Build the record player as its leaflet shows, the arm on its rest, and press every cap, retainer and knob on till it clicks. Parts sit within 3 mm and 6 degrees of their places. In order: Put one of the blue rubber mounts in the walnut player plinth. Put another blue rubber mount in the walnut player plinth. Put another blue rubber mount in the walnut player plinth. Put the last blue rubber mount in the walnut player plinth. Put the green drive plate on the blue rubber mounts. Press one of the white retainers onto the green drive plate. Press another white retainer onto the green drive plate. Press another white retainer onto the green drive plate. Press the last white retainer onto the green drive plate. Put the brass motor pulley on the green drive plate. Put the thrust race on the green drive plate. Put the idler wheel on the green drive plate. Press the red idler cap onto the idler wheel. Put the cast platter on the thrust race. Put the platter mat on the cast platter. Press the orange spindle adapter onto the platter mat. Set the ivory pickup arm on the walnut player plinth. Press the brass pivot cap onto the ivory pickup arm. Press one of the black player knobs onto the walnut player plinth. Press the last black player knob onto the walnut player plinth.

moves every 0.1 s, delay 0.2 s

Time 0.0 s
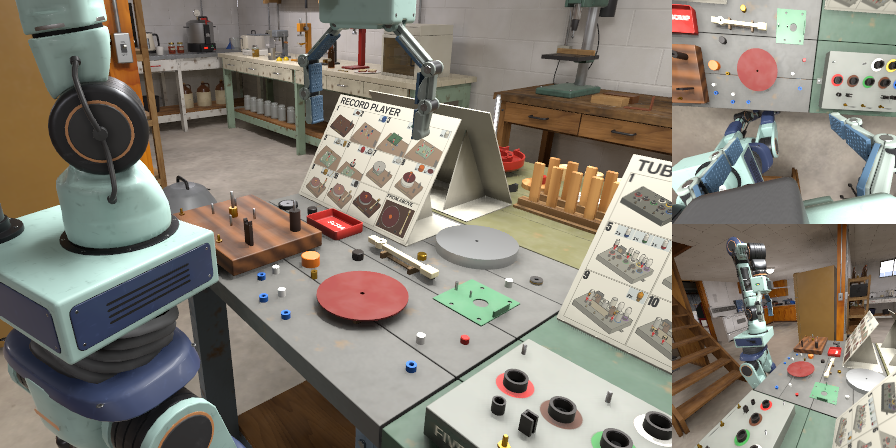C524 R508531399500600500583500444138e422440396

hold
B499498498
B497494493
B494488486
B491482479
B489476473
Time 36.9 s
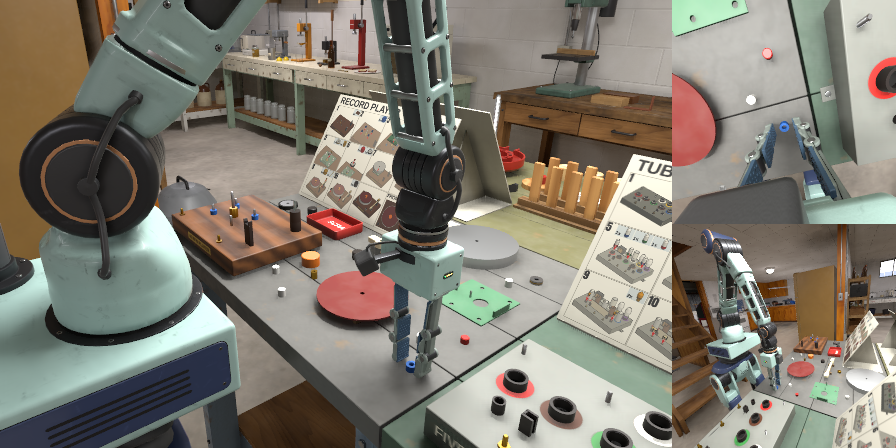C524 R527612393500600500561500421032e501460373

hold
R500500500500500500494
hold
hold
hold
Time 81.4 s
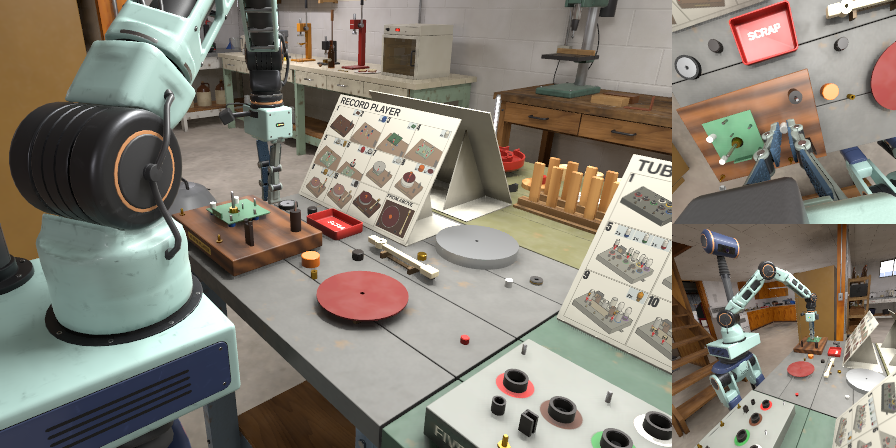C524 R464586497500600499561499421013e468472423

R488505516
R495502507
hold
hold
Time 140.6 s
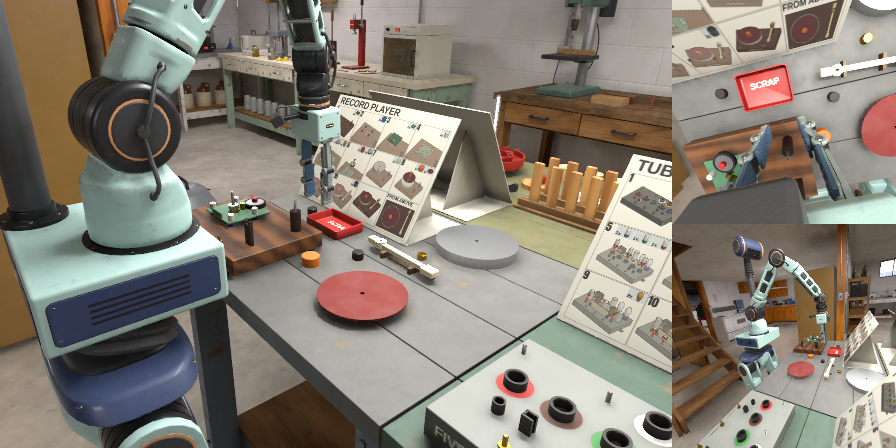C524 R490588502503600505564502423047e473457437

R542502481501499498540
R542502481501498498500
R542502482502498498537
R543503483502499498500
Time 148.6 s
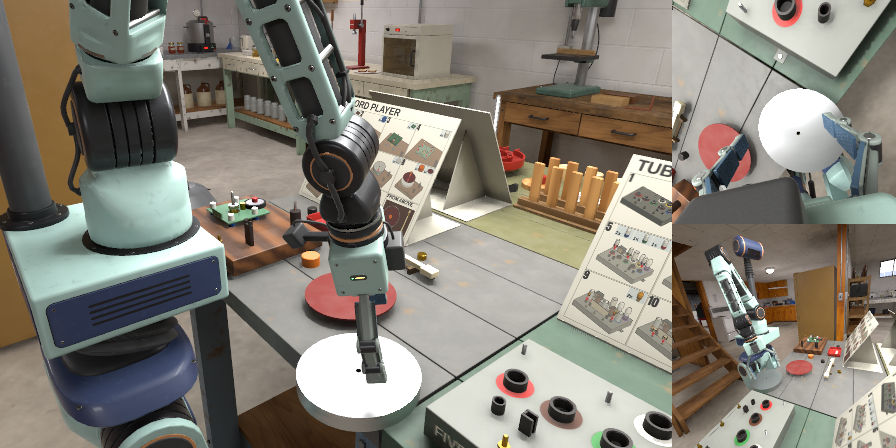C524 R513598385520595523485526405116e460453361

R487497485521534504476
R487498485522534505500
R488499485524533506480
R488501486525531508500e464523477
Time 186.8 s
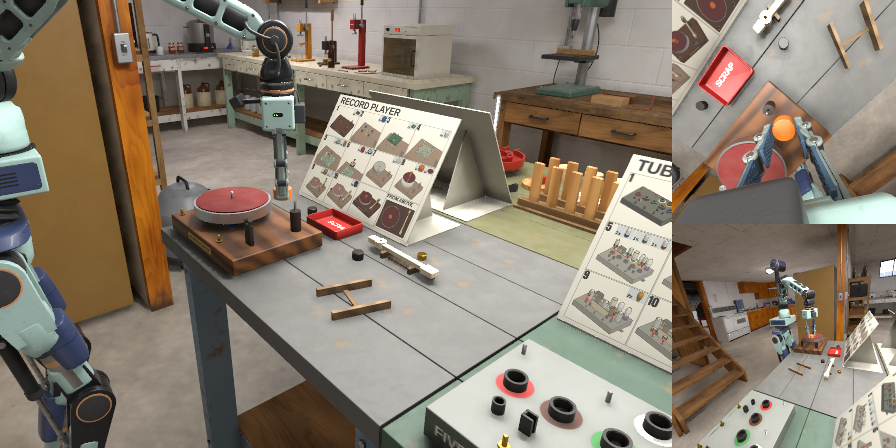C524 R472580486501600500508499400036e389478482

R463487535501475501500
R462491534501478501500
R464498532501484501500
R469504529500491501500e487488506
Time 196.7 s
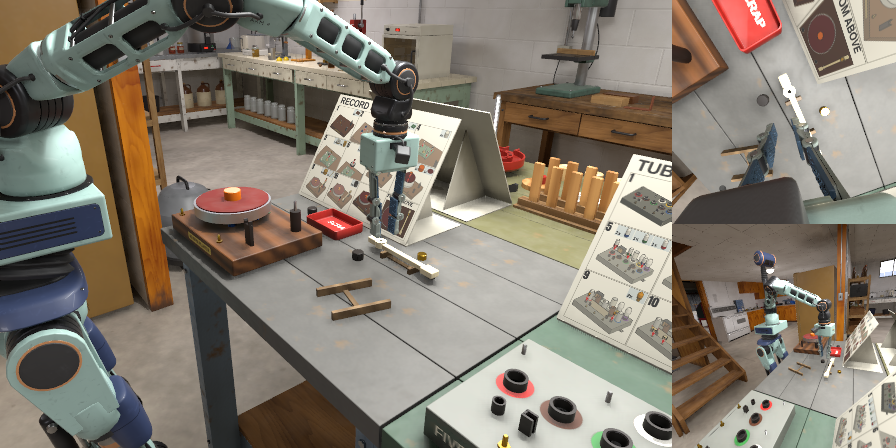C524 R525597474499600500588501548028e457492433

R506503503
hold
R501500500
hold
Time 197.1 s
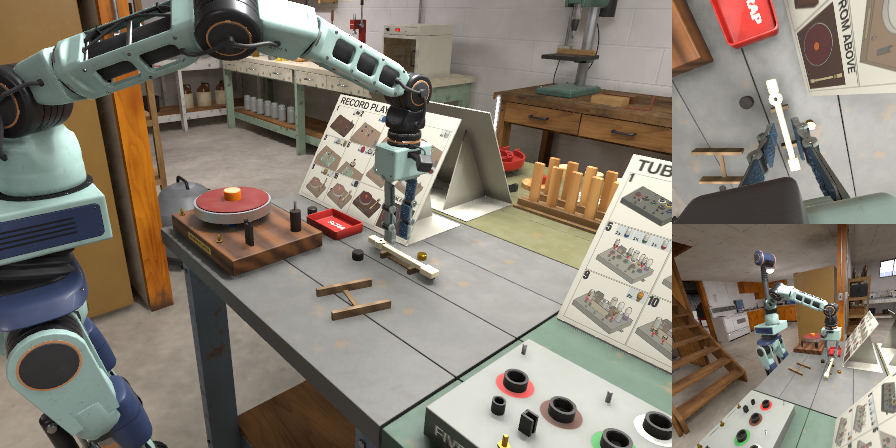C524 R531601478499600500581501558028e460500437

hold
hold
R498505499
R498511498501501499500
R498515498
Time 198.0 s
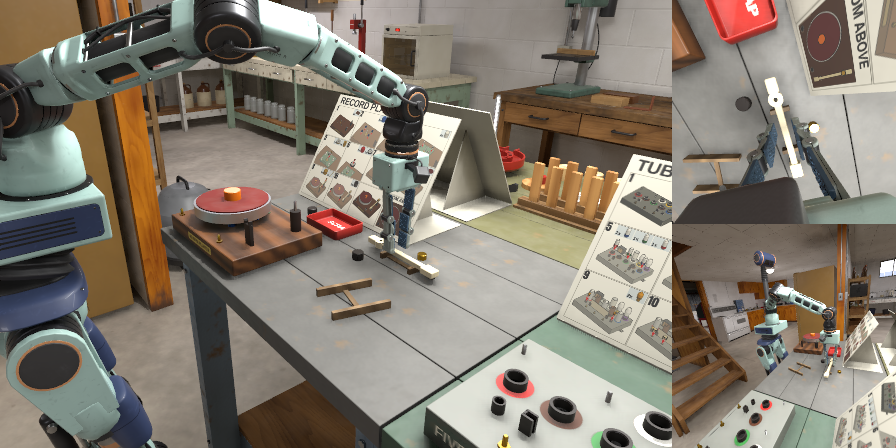C524 R531607477501600500582499557028e461502436

hold
hold
R500500500500500500472
hold
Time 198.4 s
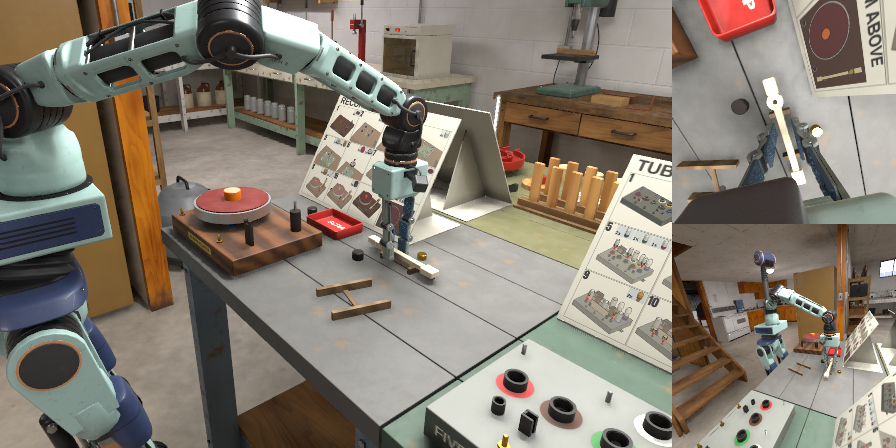C524 R531610477501600500582499557028e461503437

hold
hold
hold
hold
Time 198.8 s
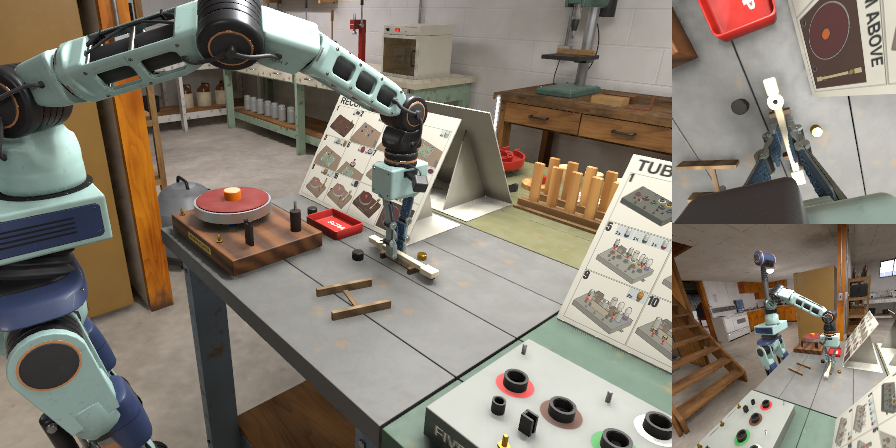C524 R531610477501600500582499557011e461503437

hold
hold
R500494500
R497487500
R487479501500503500500
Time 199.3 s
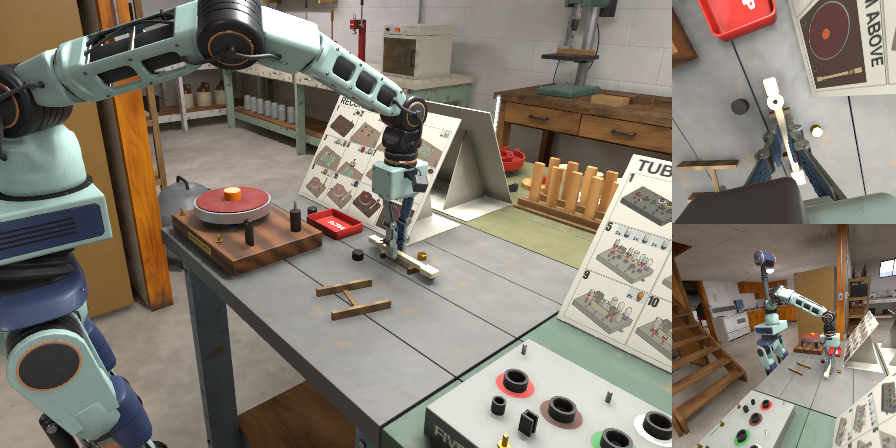C524 R531610477501600500582499557011e461503437

R476475504500508500500
R468473506500517500500
R463475507500527501500e481463497
R461478507500534502500e479464501
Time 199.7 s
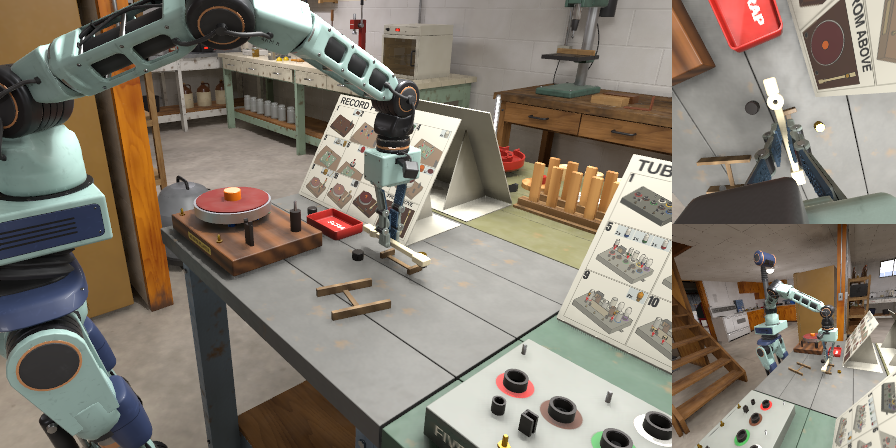C524 R525602478502600501585498552011e458494435

R461480507500537502500
R462481508500538502500
R461481509500539502500
R460483508500539502500
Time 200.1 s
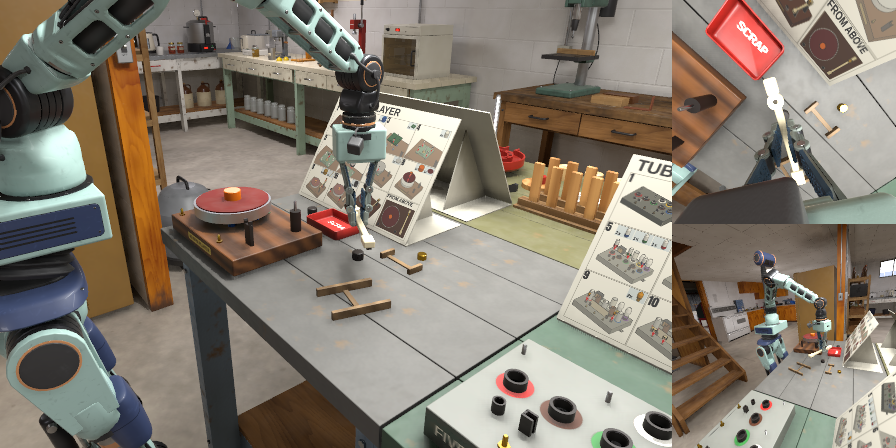C524 R509592480502600500600498507011e448477435

R460484508500538501500
R459485508500536501500
R458486508500532501500
R458489507500524501500
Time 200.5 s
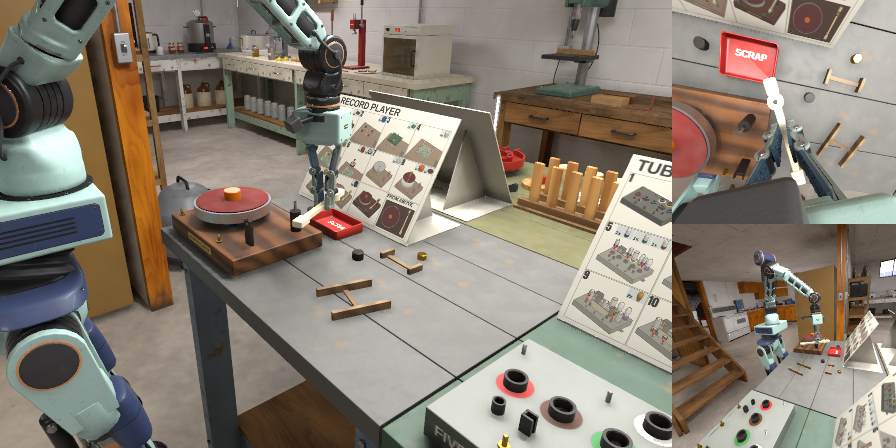C524 R491585484501600500587499451011e435462441

R461492506500514501500
R472497504500506502500e485491501
R484500503e495497499
R493501501500500501500e499499499
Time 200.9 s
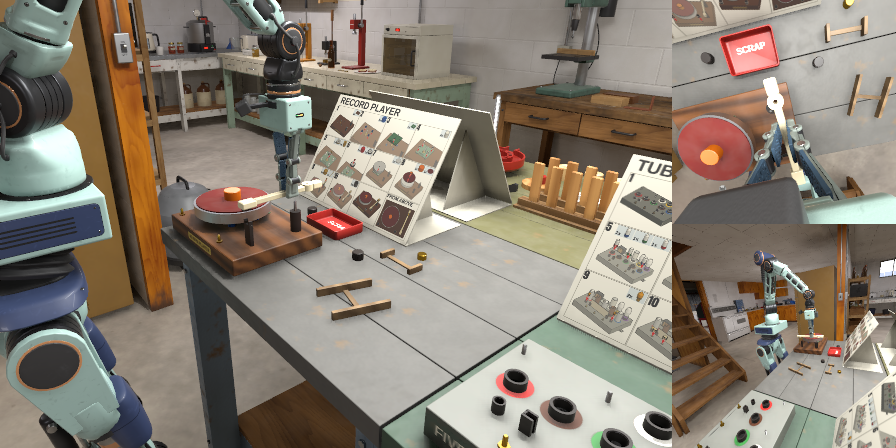C524 R473580486501600500563499423011e421452446

hold
R500500500
hold
hold
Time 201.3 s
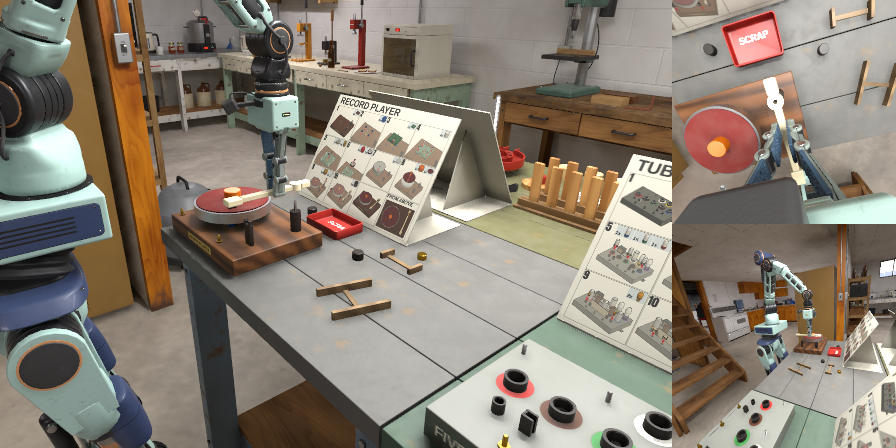C524 R469580487500600500562500422011e419451446

hold
R499506499
R499511499
R499514499
R499514498
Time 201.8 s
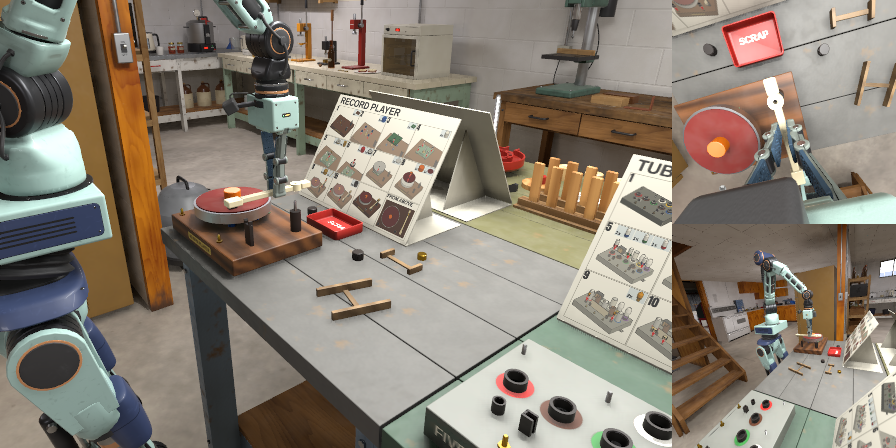C524 R469581487500600500562500422011e420451446

R499516499
R499517500
R500515499
R500511500
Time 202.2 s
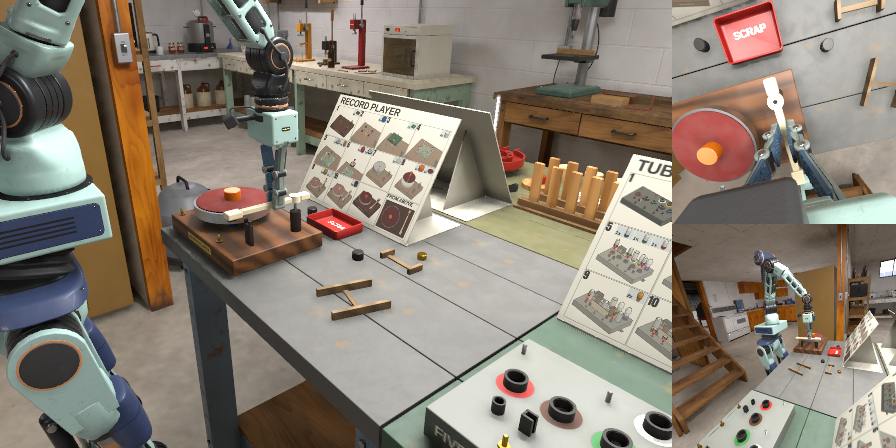C524 R468588486500600500562500422011e424454447

R500505500
hold
hold
R500501500500500500515
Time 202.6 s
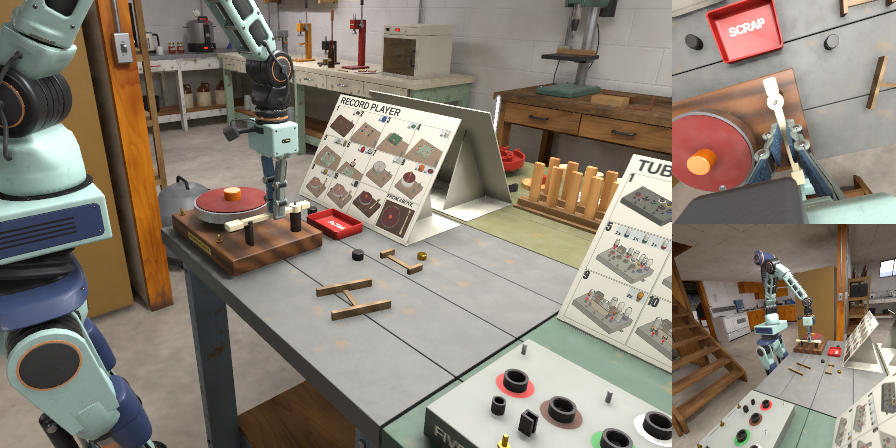C524 R468592486500600500562500422011e427456448

hold
hold
hold
R500496500
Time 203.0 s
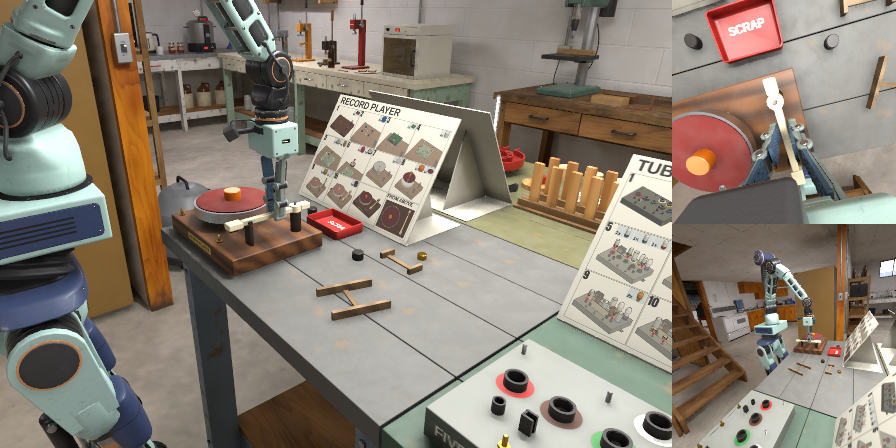C524 R468593486500600500562500422022e427456448

R501489500
R509481499
R522475497
R537478496
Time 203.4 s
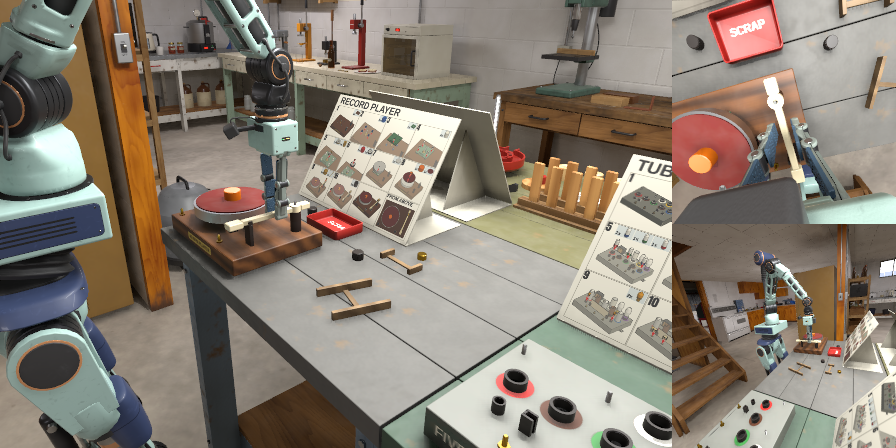C524 R468590486500600500562500422026e425455448

R548488495
R554498494500500500505
R555504495500501500500e533527495
R555508495500501500510
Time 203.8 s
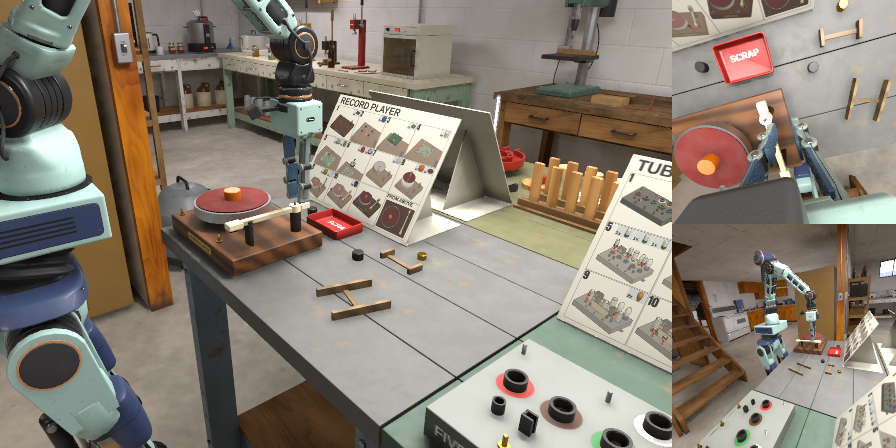C524 R483582485500600500562500422026e428457445

R554511495
R554513495
R553515496
R552518496500501498500
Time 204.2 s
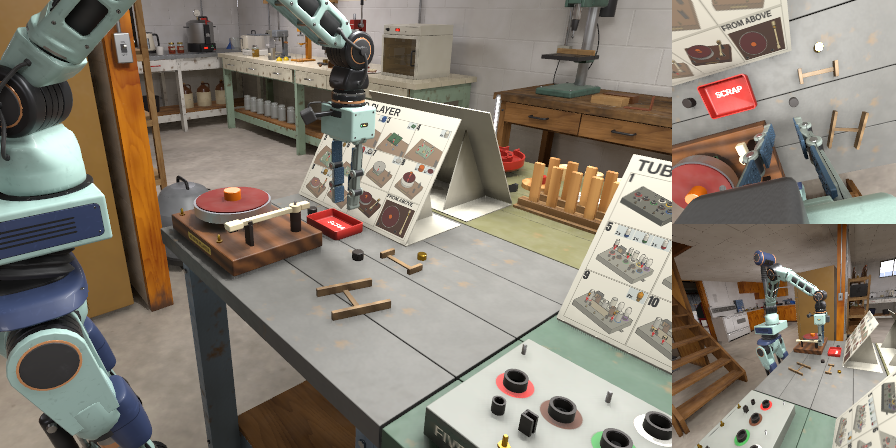C524 R504584483499600500562501421036e443470444

R553522495
R549525495
R543528496
R533526497
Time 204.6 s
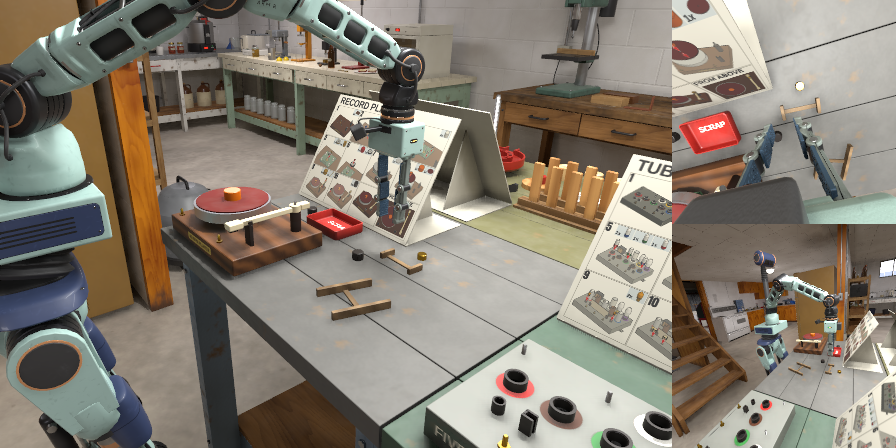C524 R527591482499600500561501421036e457490448

R521521498
R510512500
hold
R501501501
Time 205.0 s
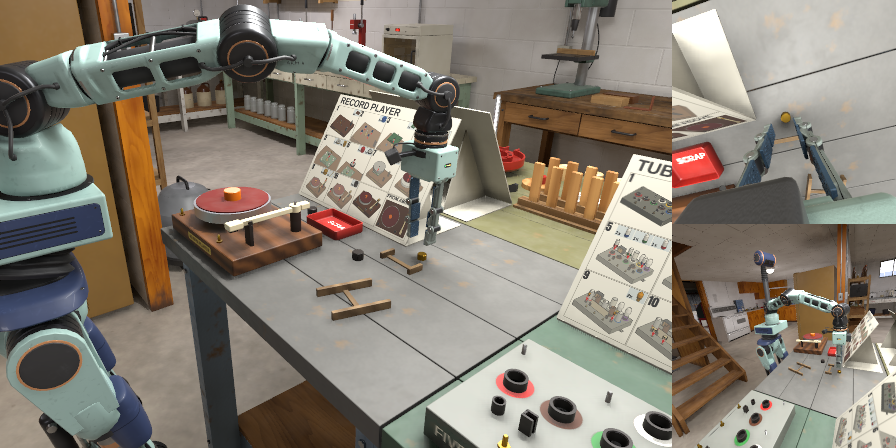C524 R544603480499600500561501421036e464512454

hold
R501500500
hold
hold
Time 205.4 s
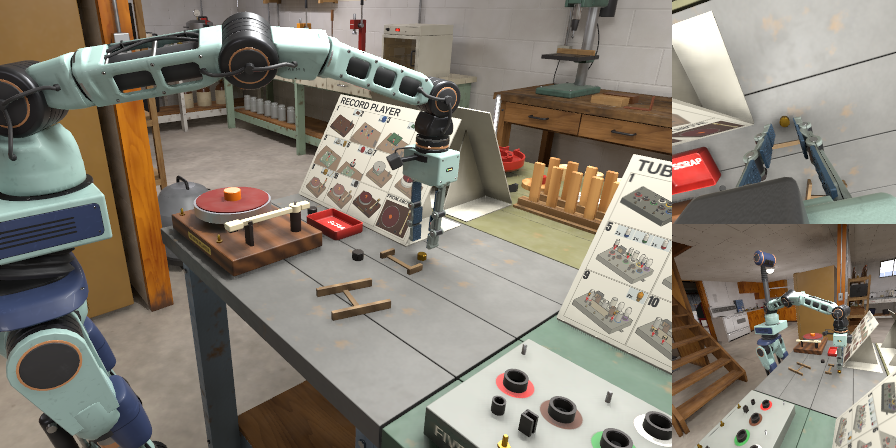C524 R545604480500600500561500421036e464513455

hold
R500504500
R499508500
R499514499
R499517498
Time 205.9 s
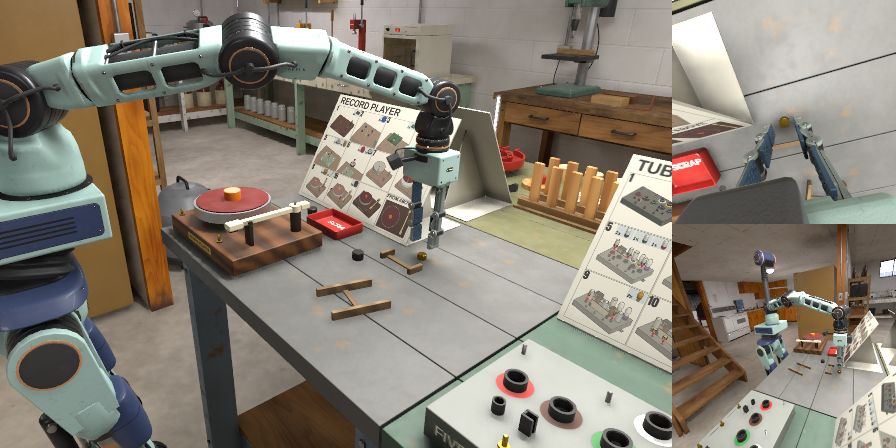C524 R545604480500600500561500421036e464513455

R499515499
R500511500
hold
R500502500
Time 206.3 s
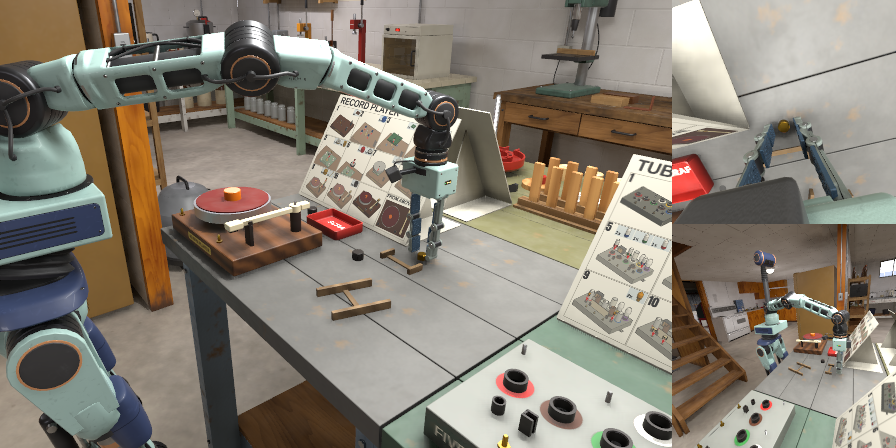C524 R545611479500600500561500421036e465516454

hold
R500500500500500500495
hold
hold
hold
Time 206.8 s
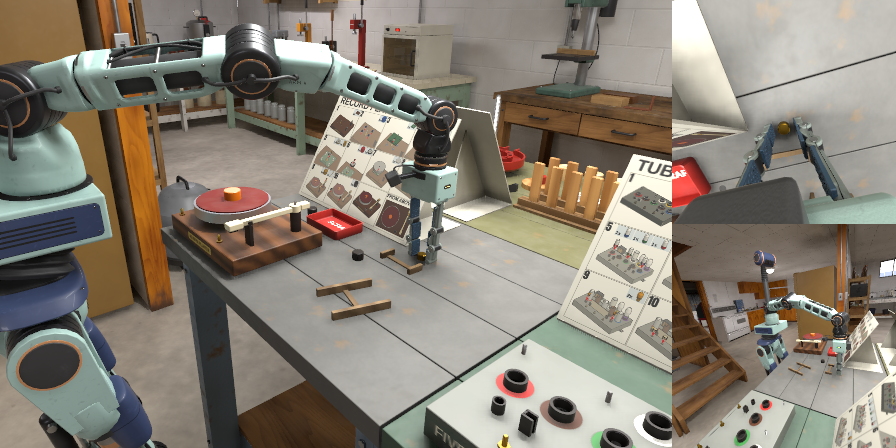C524 R545612479500600500561500421036e465517455

R500500500500500500469
hold
hold
hold
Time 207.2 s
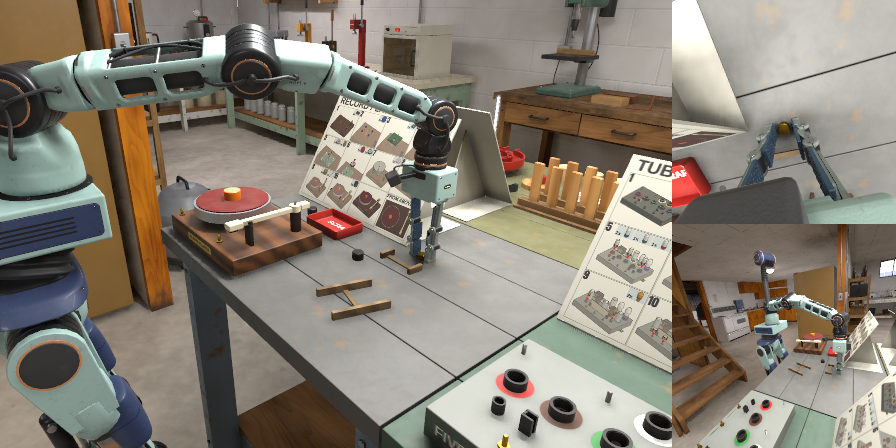C524 R545612479500600500561500421029e465517455

hold
hold
hold
hold
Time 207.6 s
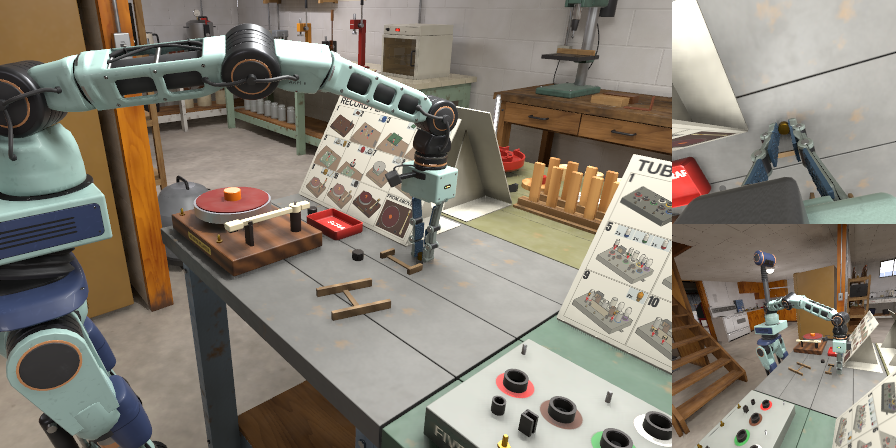C524 R545612479500600500561500421018e465517455

R499494500
R497487501
R488478503
R477472506e490456487
R466470508
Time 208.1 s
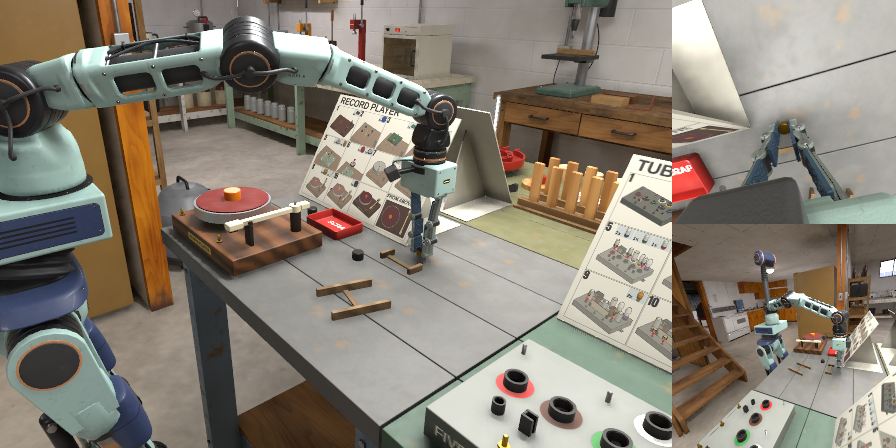C524 R544609480500600500561500421018e464514454

R460471509
R458474509
R457475510
R456477510
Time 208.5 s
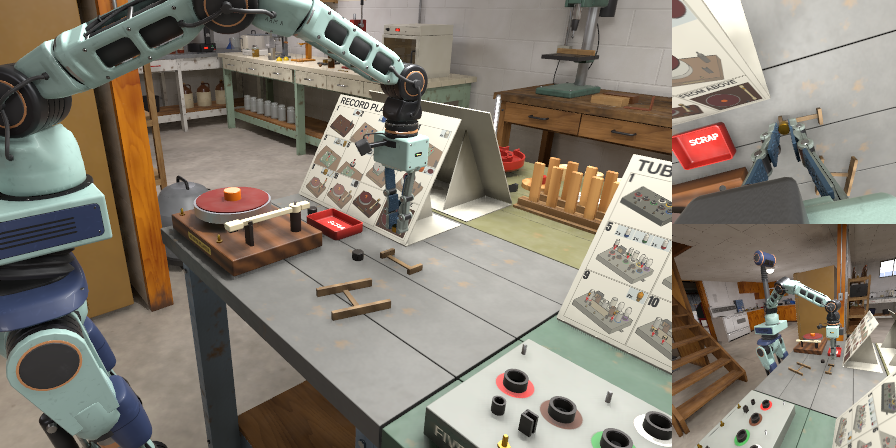C524 R531598483501600500561499421018e458492449

R454477510
R455479511
R454480511
R455482511
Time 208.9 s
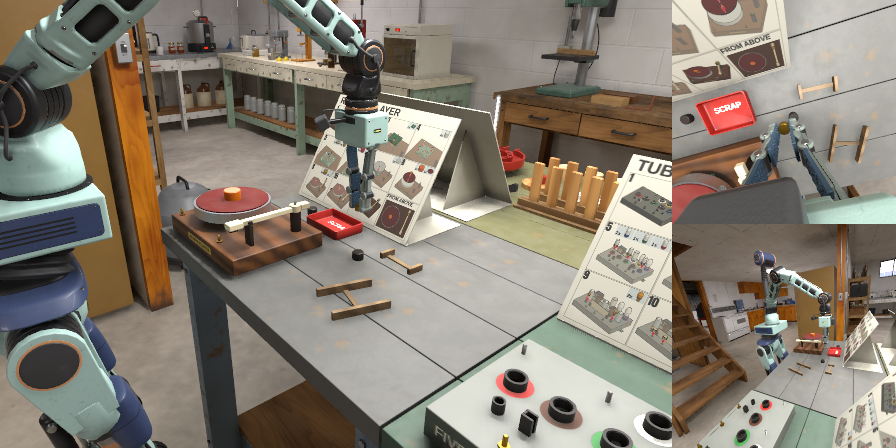C524 R509586487501600500561499421018e446474447

R455483511e473475499
R457487511
R461491509
R472496507
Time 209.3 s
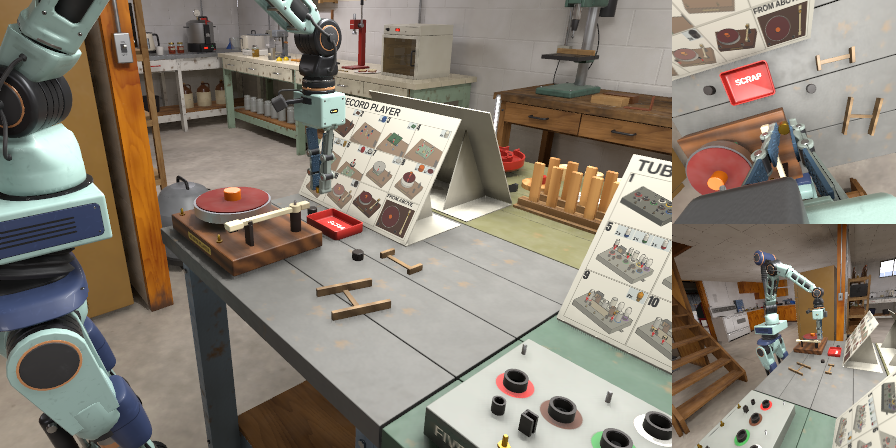C524 R489578491501600500561499421018e433460447

R482499504
R493501502
hold
R500500500
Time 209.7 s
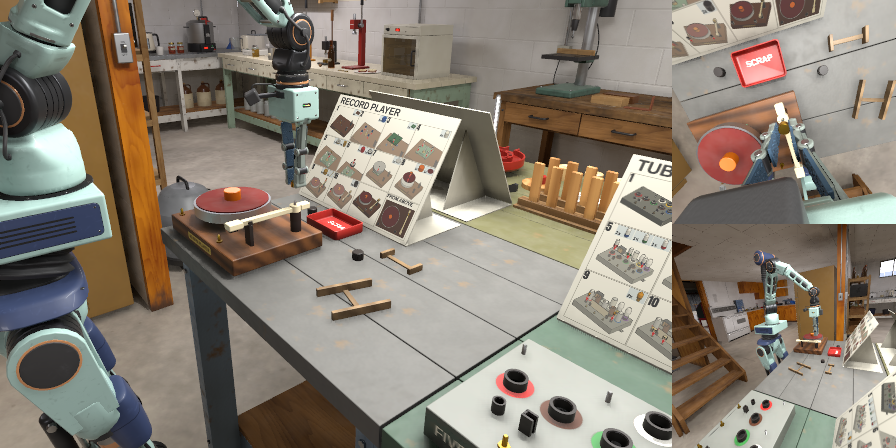C524 R478577494501600500561500421018e425454448

hold
hold
hold
R500506501
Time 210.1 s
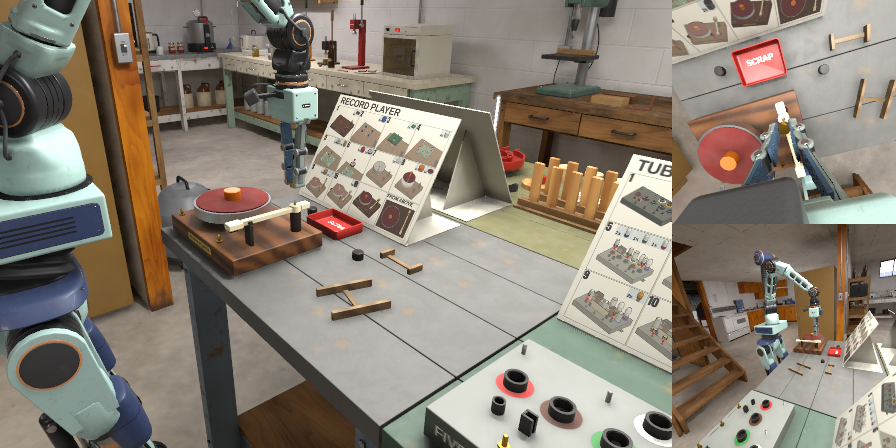C524 R478577494500600500561500421018e425454448

R500512501
R500516500
R500517499
R500516500
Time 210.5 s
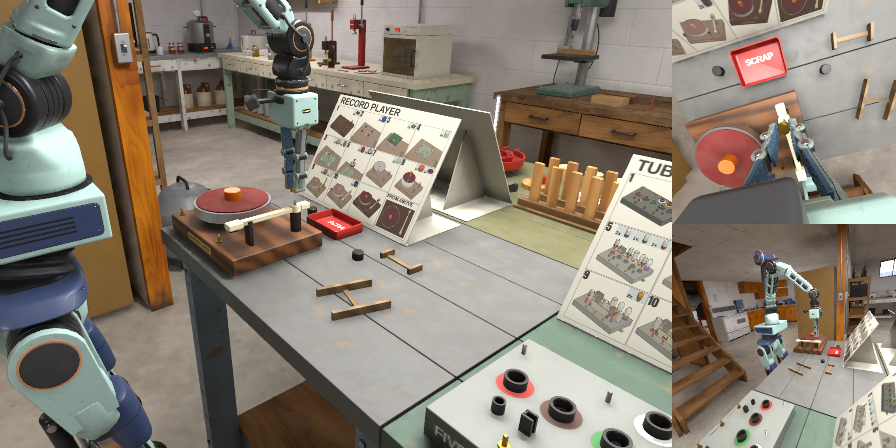C524 R478580494500600500561500421018e426455449

R499514500
R499511500
R500509499
R500507499
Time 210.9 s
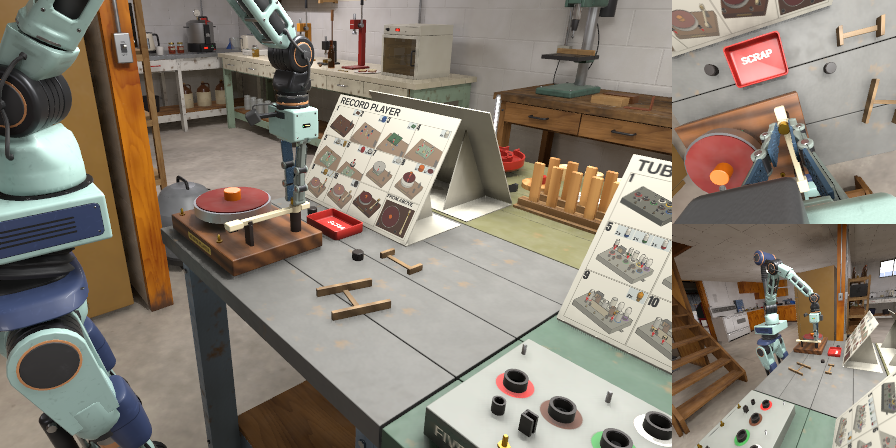C524 R478587494500600500561500421018e430458450

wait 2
R500505499
R500503499
R500501499
R500499499
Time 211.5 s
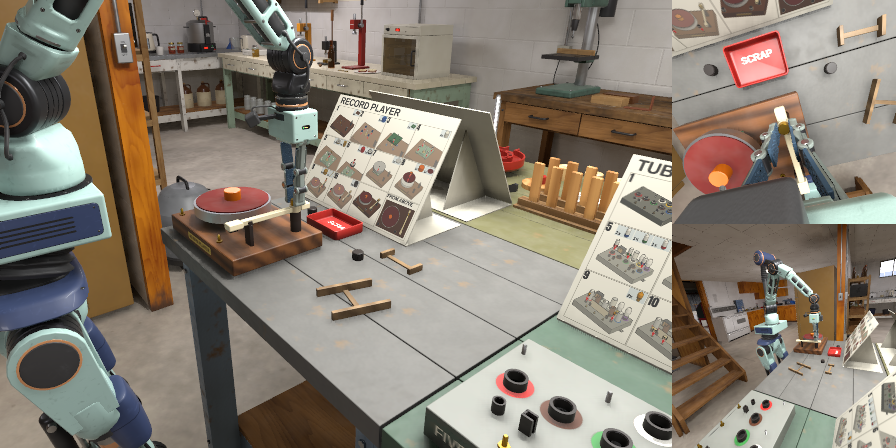C524 R478587494501600500561500421018e430458450

hold
hold
R500499499500500500515
hold
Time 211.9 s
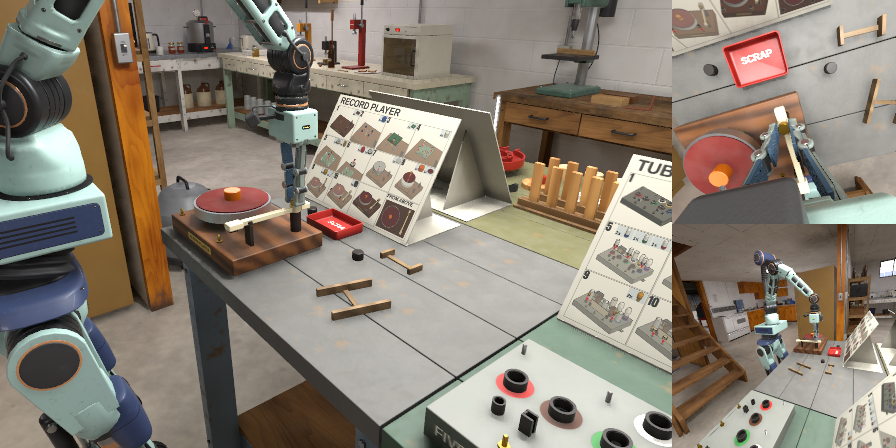C524 R478587494500600500561500421018e430458450

hold
hold
R501496501
R500490501
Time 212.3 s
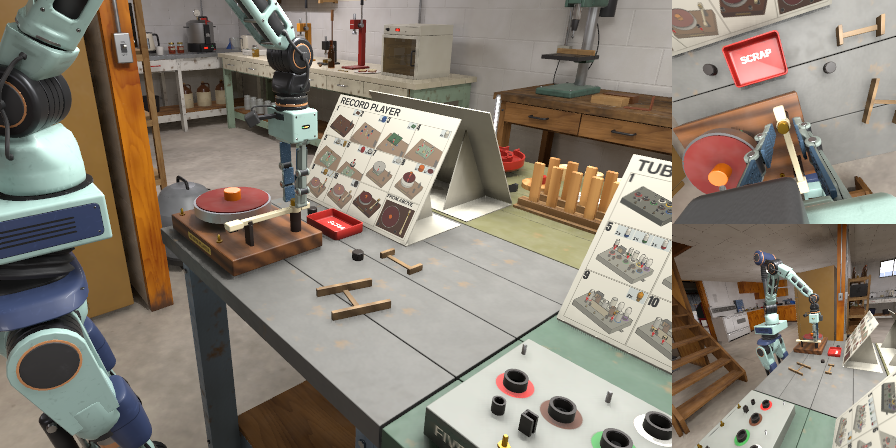C524 R478587494501600500561500421034e430458450

R501486508
R503486522
R506493536500500501503
R508505545
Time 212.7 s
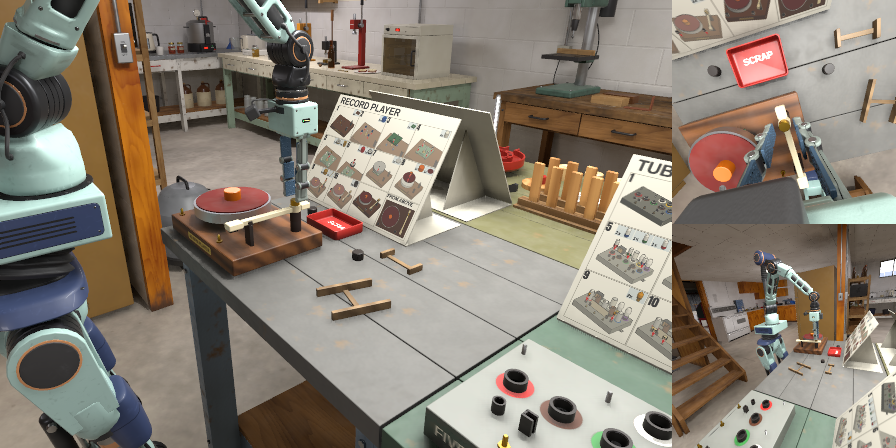C524 R478583495501600500561500421034e428457450

R508516547499500500506e523523526
R507521547
R507524546
R508526544
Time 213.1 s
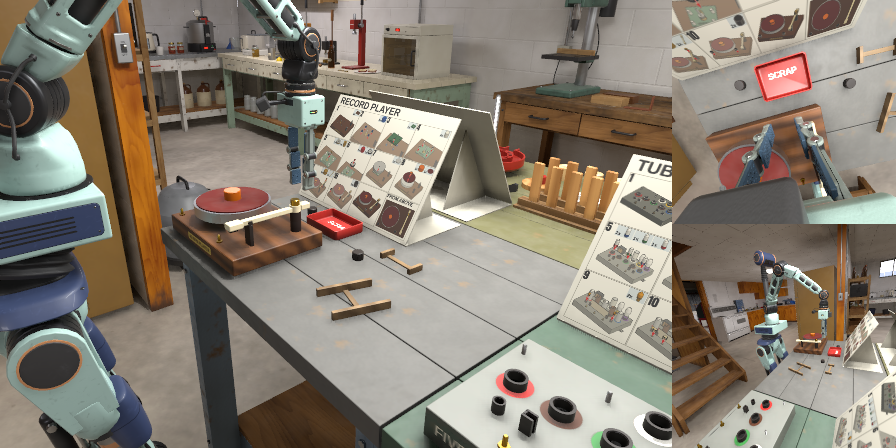C524 R481584513500600499561500421040e435463460

R507527541
R506527538
R505523529
R503517518
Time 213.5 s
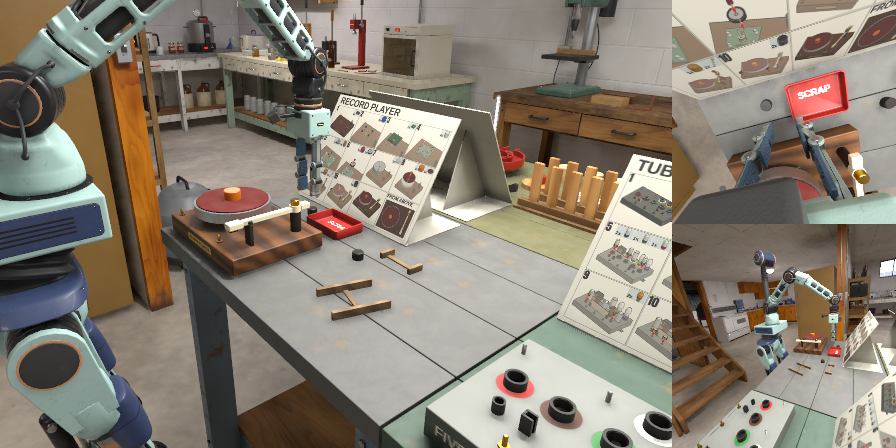C524 R484596533499600499561500421040e443476474

R502510508
R502503503
hold
R500500500
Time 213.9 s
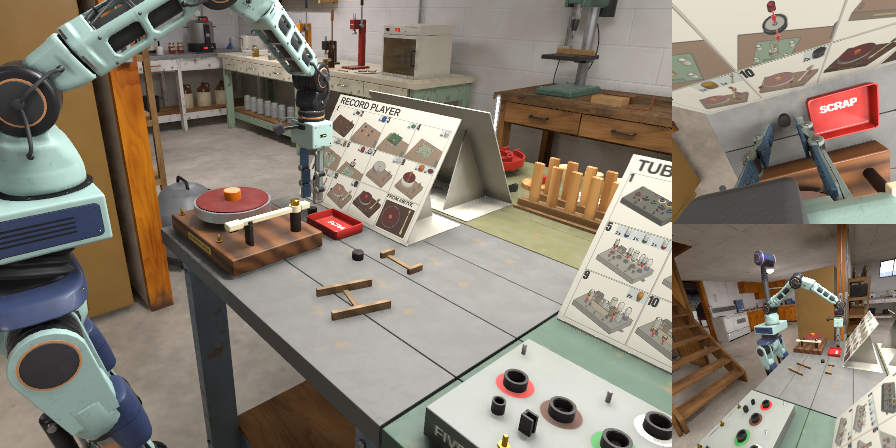C524 R485603542500600499561499421040e445484482

hold
hold
hold
R500504499
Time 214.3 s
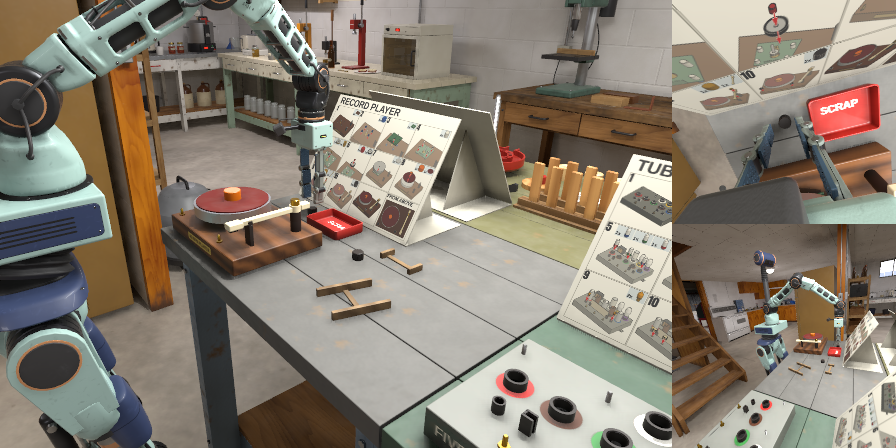C524 R485603542500600500561500421040e445484482

R500508499
R500514499
R500516499
R500514499
R499510500
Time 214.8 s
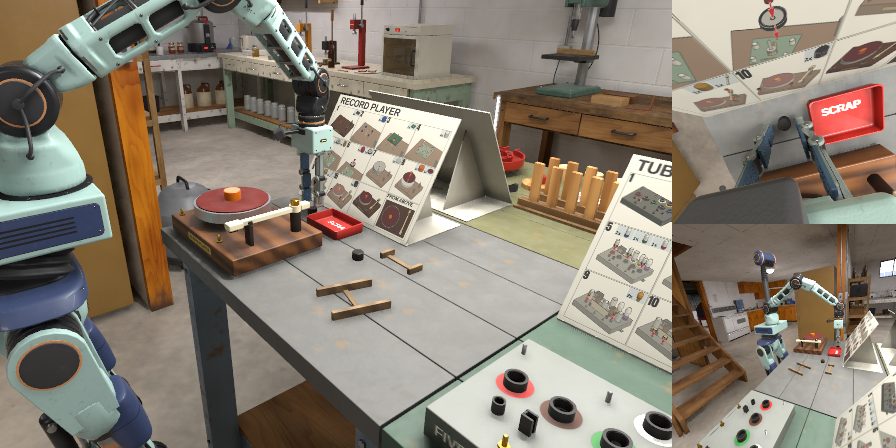C524 R485607542500600500561500421040e446486482

R499506500
R500502500
hold
R500499500500500500495
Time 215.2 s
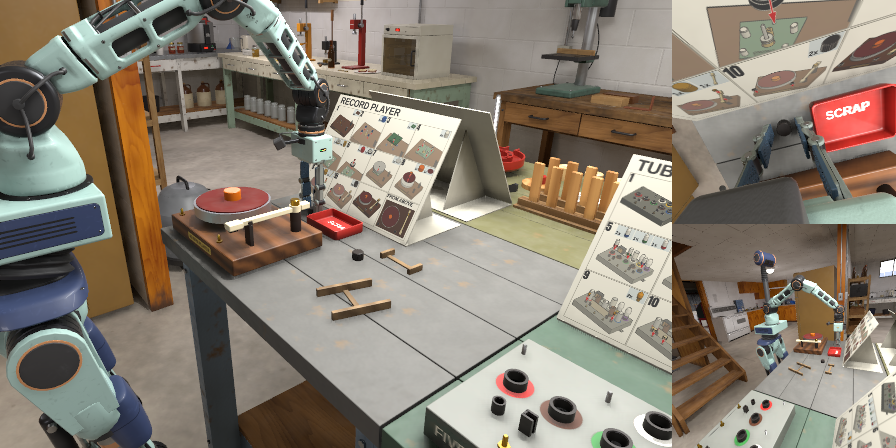C524 R485612541500600500561500421040e447489483

hold
R500500500
hold
R500500500500500500465
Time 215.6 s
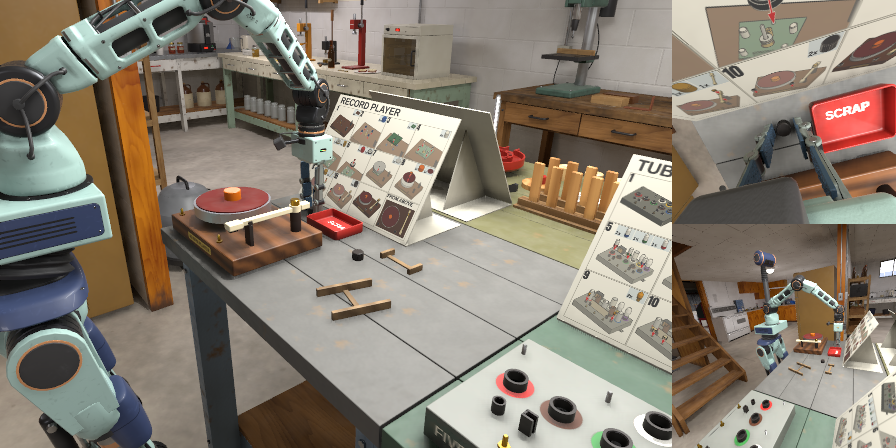C524 R485612541500600500561500421035e447489483

R500500500
hold
hold
hold
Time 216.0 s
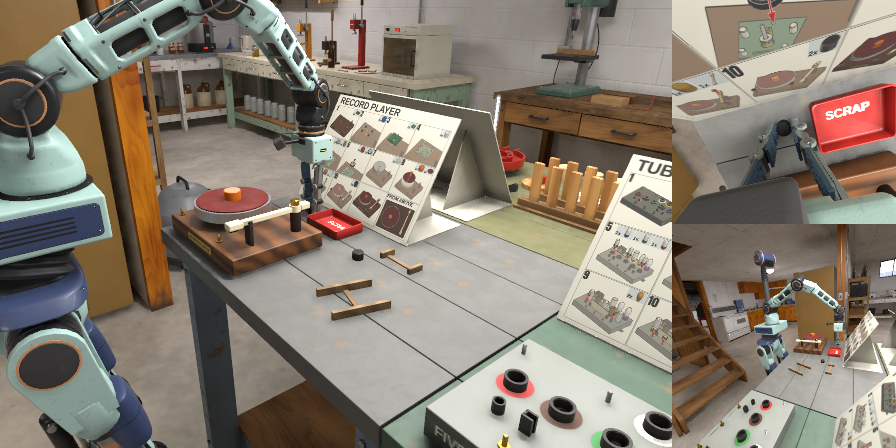C524 R485612541500600500561500421023e447489483

hold
R500493500
R498484498
R492473490500502500500
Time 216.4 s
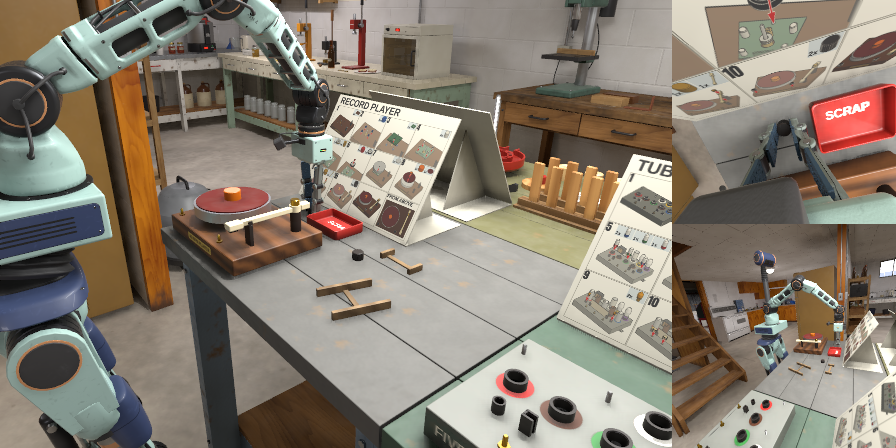C524 R485612541500600500561500421022e447489483

R485466480500504501500e487467478
R478465470500507501500e482462473
R473470465500511501500e477461474
R471475462499515501500e473462476
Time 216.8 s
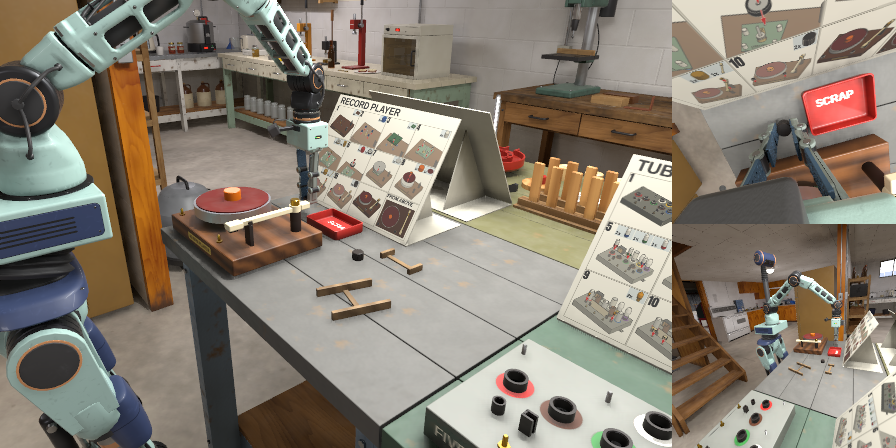C524 R482601537501600500559500419022e443479478

R469478460499517501500e470465477
R468482458499517502500
R467484457499517502500
R467486457499517501500
